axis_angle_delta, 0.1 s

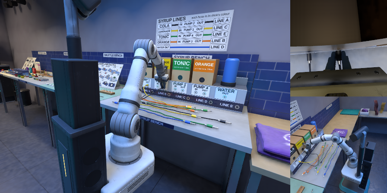R 688 231 105, 42 6 -91, 14 -99 0, 15. Base. Camera -331 -458 348, 72 64 -27, 67 -74 4

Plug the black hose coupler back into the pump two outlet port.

position: -0.3 -0.1 0.1; rotation: -0.02 0.99 -0.15 0.4; gripper: 3.0
base: 0.0 0.0 0.0
